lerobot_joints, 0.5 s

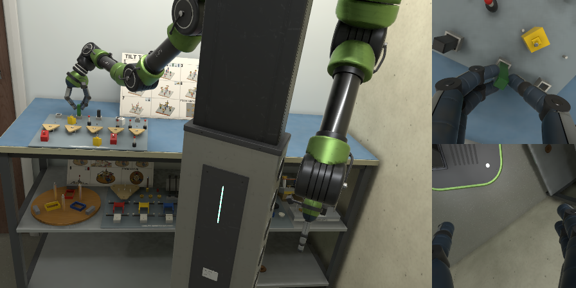R joints 0 -47 123 0 -104 0, 129 -220 758, 21 0 -98, 98 0 21, 126, tips 0 -75 146, 12 74 147, -12 74 147. L joints 66 41 56 -39 -87 -104, 274 829 916, 0 0 -100, -80 59 0, 9, tips 0 13 146, 12 -14 147, -12 -12 147. Torso joints 653. Base. Camera -948 -214 1509, 86 28 -42, 36 -93 12
{"right_j1.pos": 0.1, "right_j2.pos": -47.4, "right_j3.pos": 122.9, "right_j4.pos": -0.1, "right_j5.pos": -103.6, "right_j6.pos": -0.3, "right_grip.pos": 100, "right_thumb_x.pos": 0.0, "right_thumb_y.pos": -74.9, "right_thumb_z.pos": 145.6, "right_index_x.pos": 11.5, "right_index_y.pos": 73.7, "right_index_z.pos": 146.7, "right_middle_x.pos": -11.5, "right_middle_y.pos": 73.7, "right_middle_z.pos": 146.7, "left_j1.pos": 66.0, "left_j2.pos": 40.8, "left_j3.pos": 56.3, "left_j4.pos": -39.0, "left_j5.pos": -87.4, "left_j6.pos": -104.0, "left_grip.pos": 7, "left_thumb_x.pos": 0.0, "left_thumb_y.pos": 12.6, "left_thumb_z.pos": 145.9, "left_index_x.pos": 11.5, "left_index_y.pos": -14.0, "left_index_z.pos": 146.6, "left_middle_x.pos": -11.5, "left_middle_y.pos": -12.2, "left_middle_z.pos": 146.7, "t1.pos": 652.8, "forward.pos": 0.0, "left.pos": 0.0, "turn_left.pos": 0.0}

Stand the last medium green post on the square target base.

{"right_j1.pos": 0.2, "right_j2.pos": -47.4, "right_j3.pos": 122.9, "right_j4.pos": -0.1, "right_j5.pos": -103.6, "right_j6.pos": -0.3, "right_grip.pos": 100, "right_thumb_x.pos": 0.0, "right_thumb_y.pos": -74.8, "right_thumb_z.pos": 145.6, "right_index_x.pos": 11.5, "right_index_y.pos": 73.6, "right_index_z.pos": 146.8, "right_middle_x.pos": -11.5, "right_middle_y.pos": 73.6, "right_middle_z.pos": 146.8, "left_j1.pos": 66.0, "left_j2.pos": 40.8, "left_j3.pos": 56.3, "left_j4.pos": -39.1, "left_j5.pos": -87.4, "left_j6.pos": -104.0, "left_grip.pos": 0, "left_thumb_x.pos": 0.0, "left_thumb_y.pos": 4.5, "left_thumb_z.pos": 142.0, "left_index_x.pos": 11.5, "left_index_y.pos": -7.1, "left_index_z.pos": 143.6, "left_middle_x.pos": -11.5, "left_middle_y.pos": -7.0, "left_middle_z.pos": 144.7, "t1.pos": 652.8, "forward.pos": -0.2, "left.pos": 0.0, "turn_left.pos": 0.0}
